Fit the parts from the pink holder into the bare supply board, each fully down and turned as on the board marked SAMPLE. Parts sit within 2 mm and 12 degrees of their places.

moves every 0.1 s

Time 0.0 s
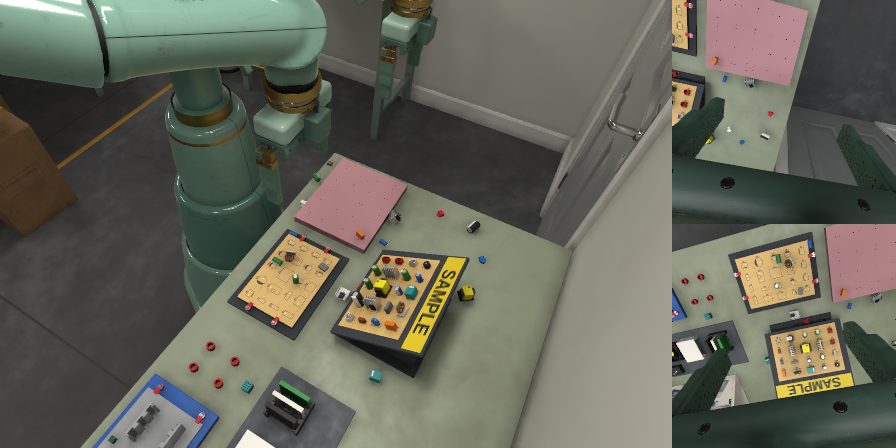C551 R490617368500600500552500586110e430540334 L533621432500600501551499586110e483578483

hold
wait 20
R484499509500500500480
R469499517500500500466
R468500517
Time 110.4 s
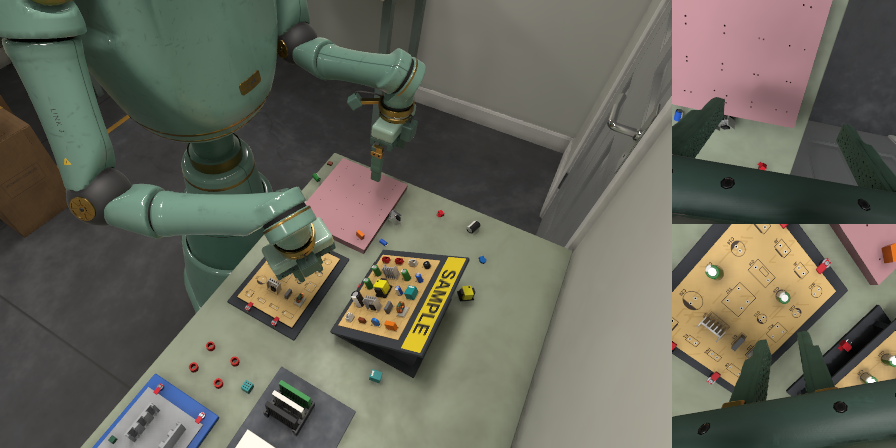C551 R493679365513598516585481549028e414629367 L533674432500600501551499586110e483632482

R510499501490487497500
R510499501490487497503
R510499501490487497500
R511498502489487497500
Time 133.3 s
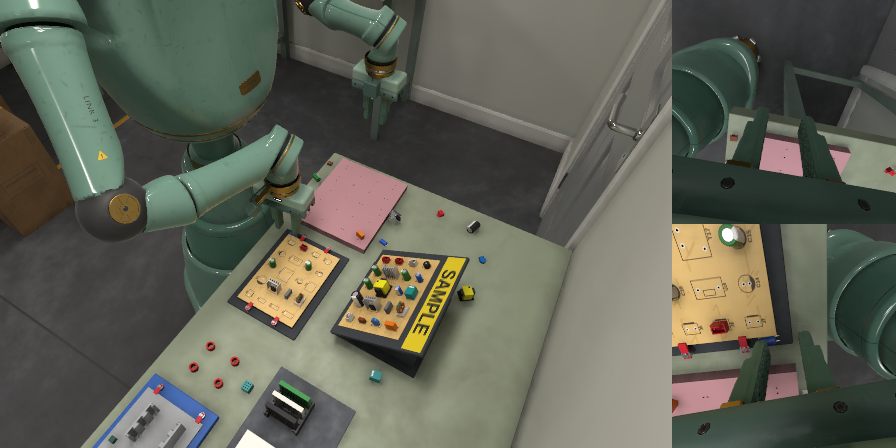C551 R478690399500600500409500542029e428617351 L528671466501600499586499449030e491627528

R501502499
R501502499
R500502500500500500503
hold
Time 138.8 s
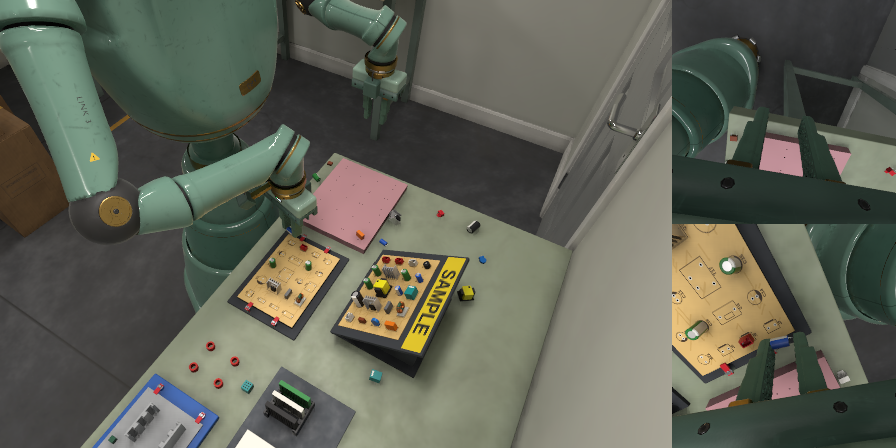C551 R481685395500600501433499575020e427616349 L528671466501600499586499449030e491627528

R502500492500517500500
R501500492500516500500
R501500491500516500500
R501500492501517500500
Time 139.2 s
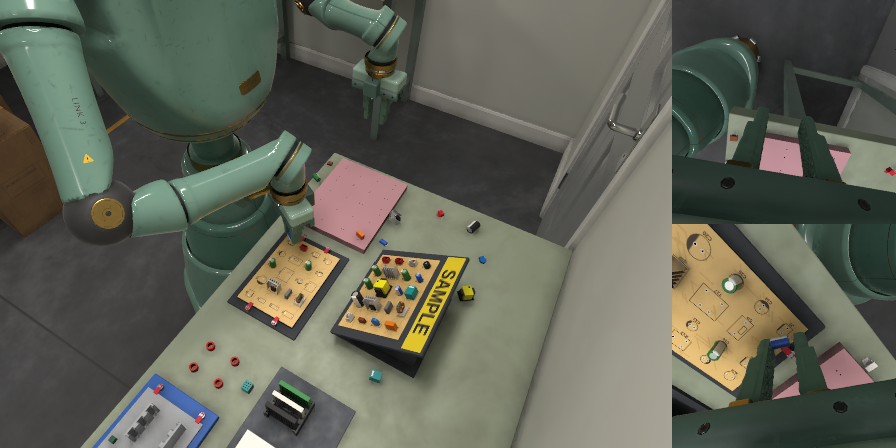C551 R482685391500600501454499589020e425616348 L528671466501600499586499449030e491627528

R502500492501517500500
R501500492500516500500
R501500492500516500500
R501499492500516500500
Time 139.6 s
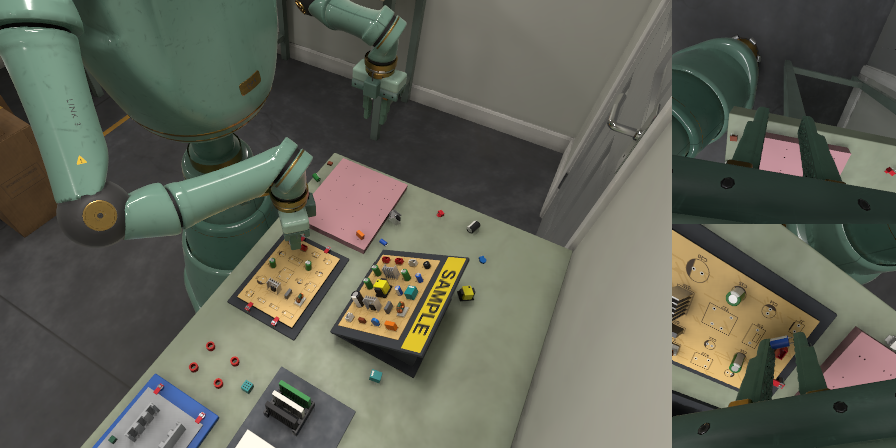C551 R483685387500600502478498598020e423616348 L528671466501600499586499449030e491627528

R500499492500516500500
R500500492500517500500
R500500492501517500500
R501500492501516500500
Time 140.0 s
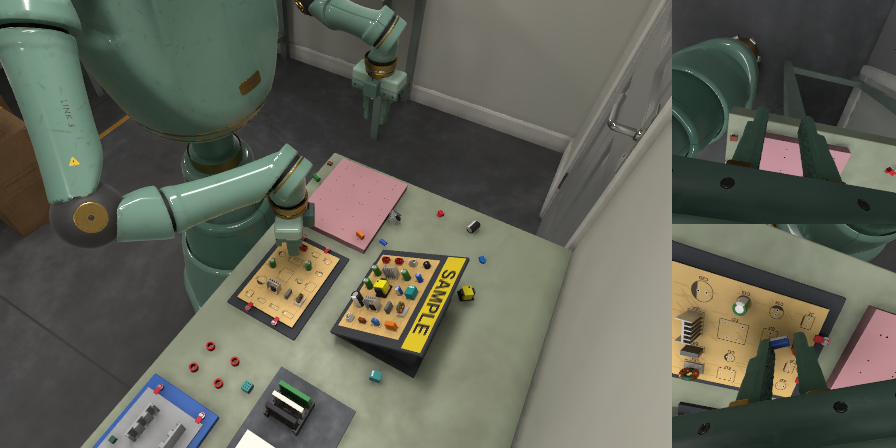C551 R483685384501600503504497600020e421616347 L528671466501600499586499449030e491627528

R501500492500516500500
R500500492500517500500
R500499492500517500500
R501499492500516500500
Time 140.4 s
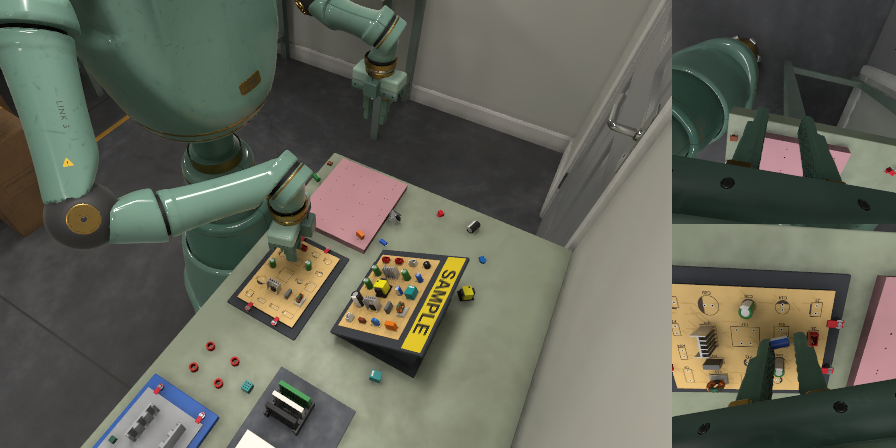C551 R484685380501600503529497596020e419616347 L528671466501600499586499449030e491627528

R501499492500516500500
R501500493500517500500
R501501494501515500500
R500508497501509500500
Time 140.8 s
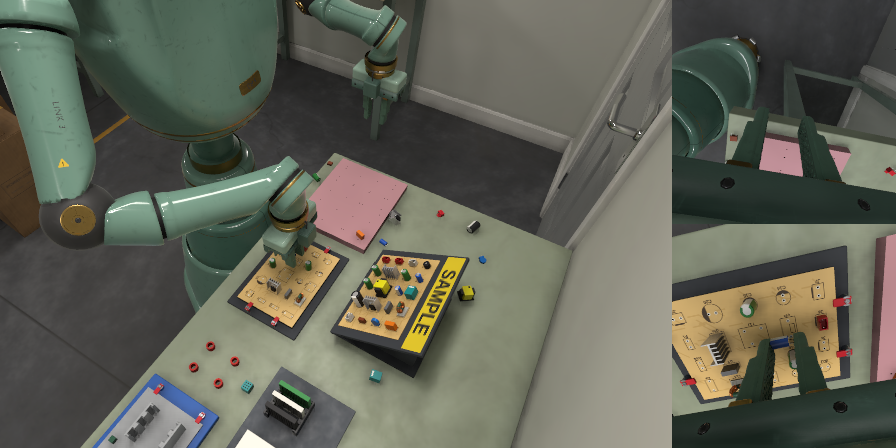C551 R485686377502600503550496586020e418616347 L528671466501600499586499449030e491627528

R499514499500503500500
R500511500
hold
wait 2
R499500500
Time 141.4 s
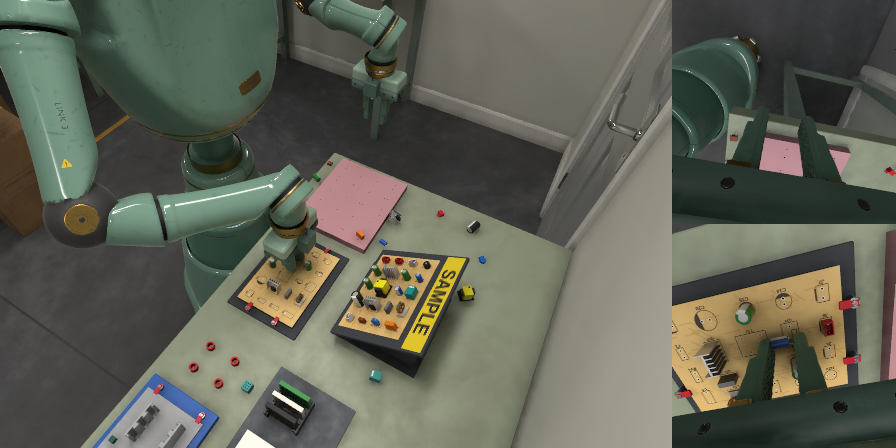C551 R485690377502600503551496586020e418617348 L528671466501600499586499449030e491627528

R499501499
R500501499
R500501499
R500501500
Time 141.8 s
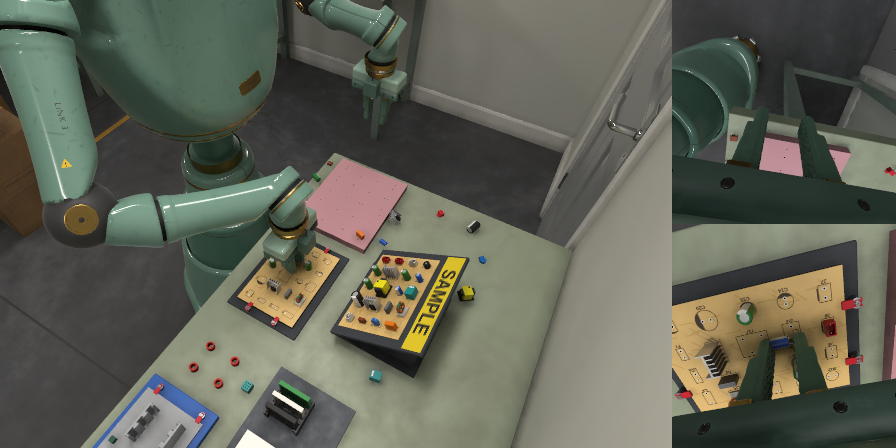C551 R484690377502600503551496586020e418617348 L528671466501600499586499449030e491627528

hold
hold
hold
R500500500500500500506
hold
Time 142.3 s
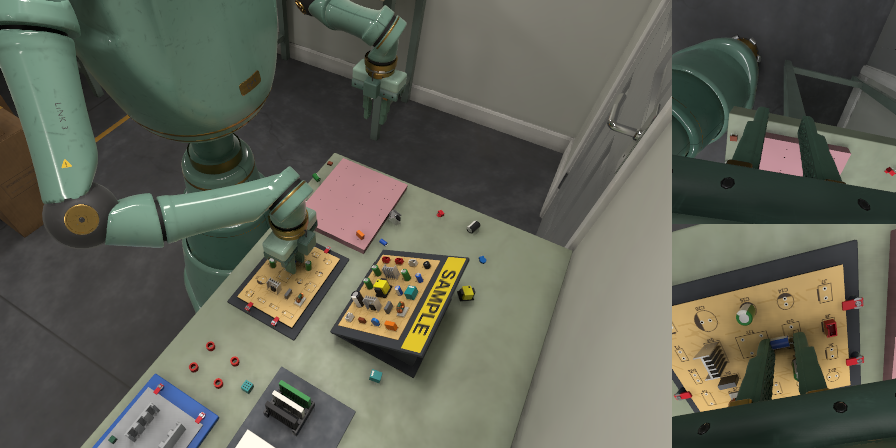C551 R484691377502600503551496586026e418617348 L528671466501600499586499449030e491627528

hold
hold
hold
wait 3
R499488500
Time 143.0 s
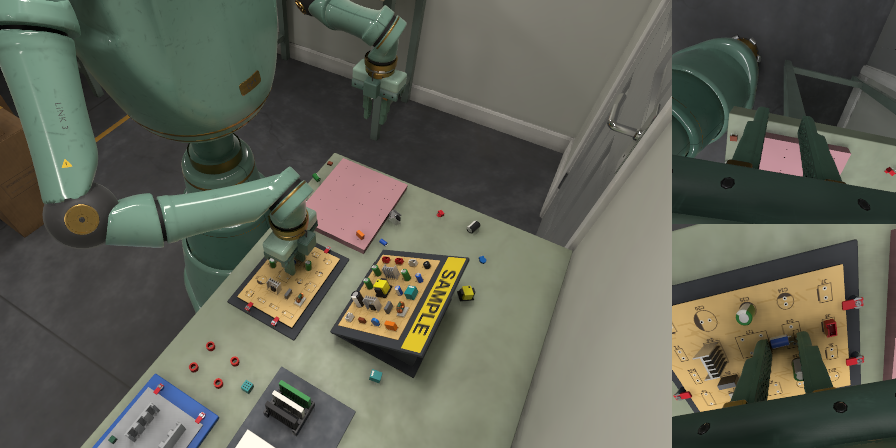C551 R484690377502600503551496586026e418617348 L528671466501600499586499449030e491627528

R499478500500499499503
R500483499500494496500
R499494499501489494497
R499499500502486492500
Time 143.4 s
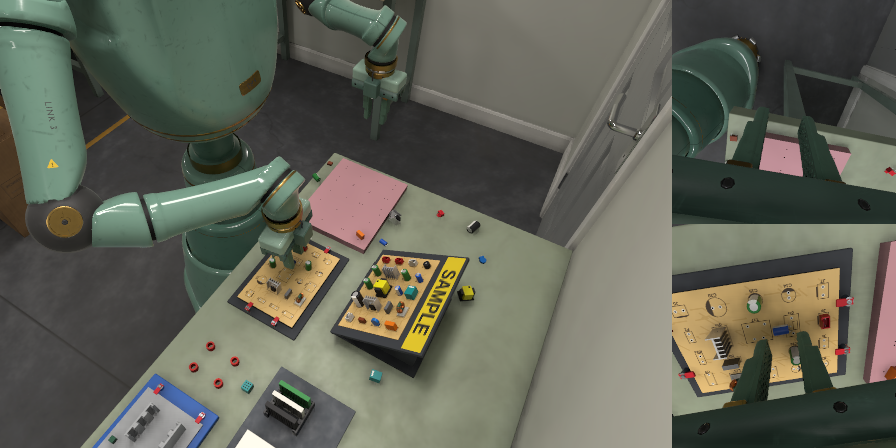C551 R484684376508600505540492591026e415615345 L528671466501600499586499449030e491627528

R499499500502485491500
R499499500502485491497
R499500500502485492500
R499499499502485492500
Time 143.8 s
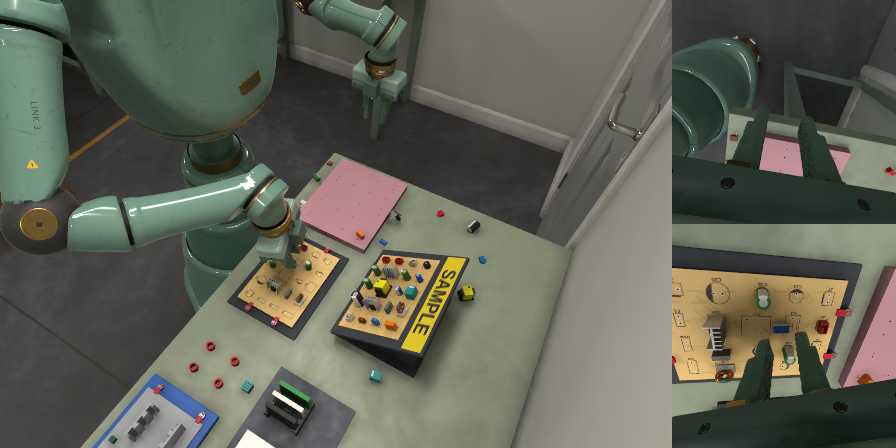C551 R484684376519598511517486598023e409613343 L528671466501600499586499449030e491627528

R499499499502485491500
R499499499502486491500
R499500500502486491500
R499500500502485491503
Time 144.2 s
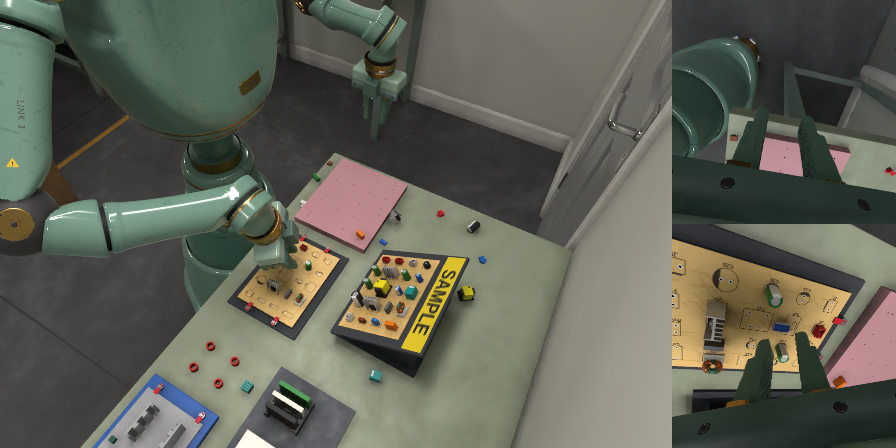C551 R483684376529594519493483598023e404610340 L528671466501600499586499449030e491627528

R499499499502485492497
R499499500502485492497
R499500499502486491500
R498500499502486491500
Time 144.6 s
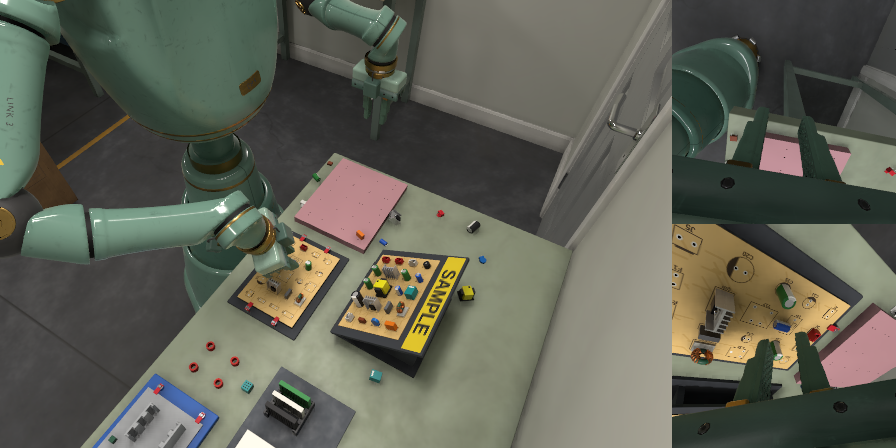C551 R482684376535589528469482593023e401607338 L528671466501600499586499449030e491627528

R498499499502485492497
R499499500502485492500
R499499500502485491500
R499499499502485491500
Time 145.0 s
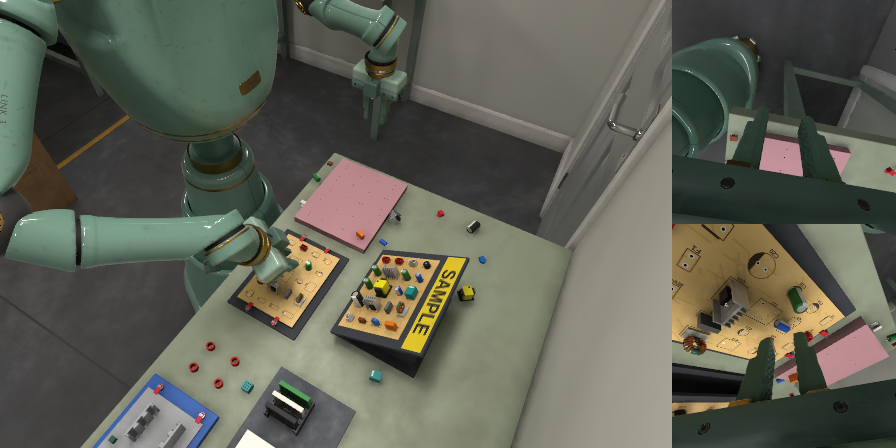C551 R482683376539583539447485583020e399604335 L528671466501600499586499449030e491627528

R499499499502485492497
R499499499502485492496
R499499499502485491500
R499499500502485491500
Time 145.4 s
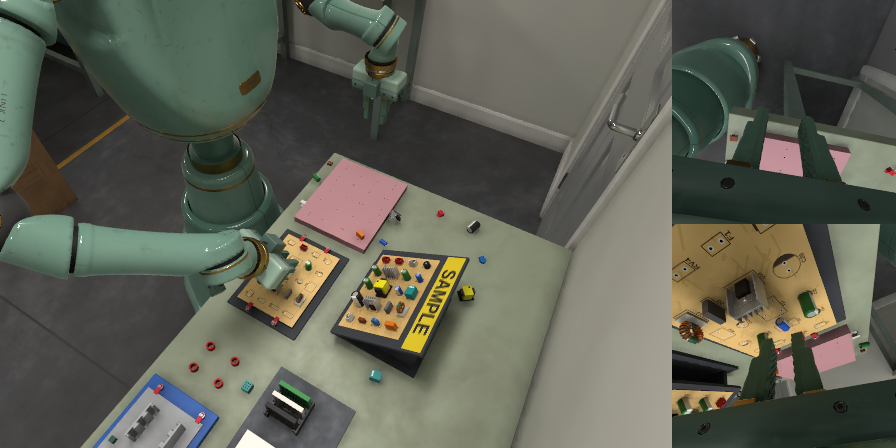C551 R481683375539577551428491569016e400603335 L528671466501600499586499449030e491627528

R499499501502485491500
R499499500502485491500
R500500499502486492500
R500503500501492495500
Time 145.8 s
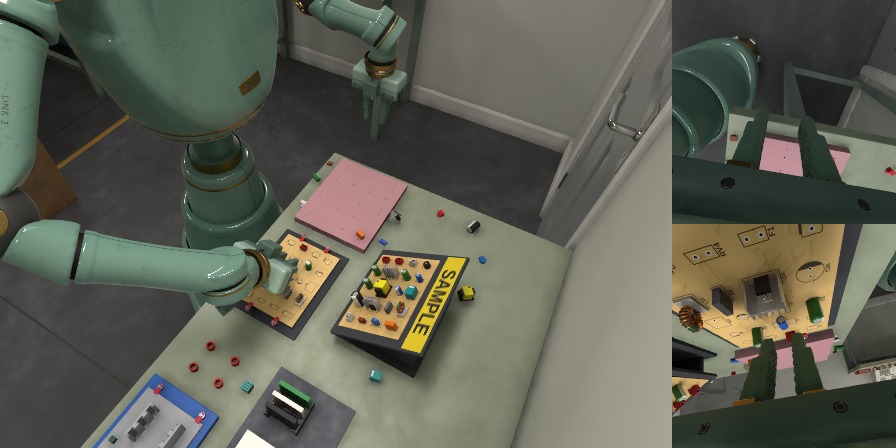C551 R481683375536571561415499552016e400605336 L528671466501600499586499449030e491627528

R499506500
R499505500
hold
hold
hold
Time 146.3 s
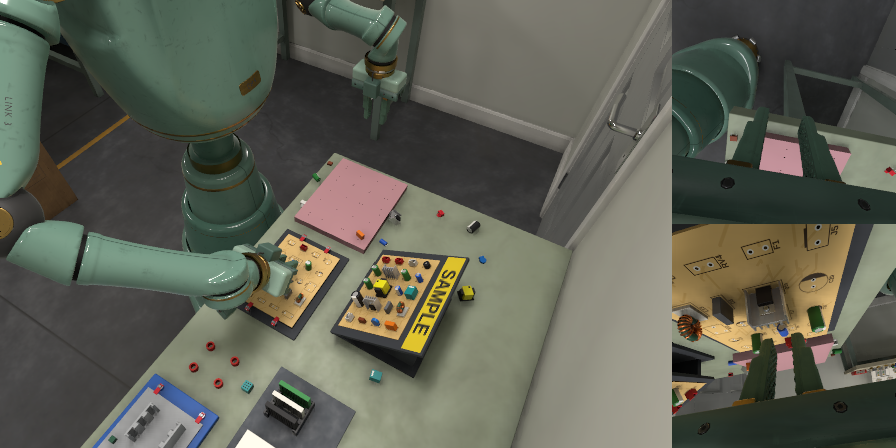C551 R481685375536571561414500552016e401607337 L528671466501600499586499449030e491627528

R500501501500499500500
R500503502
R501504502
R501504502
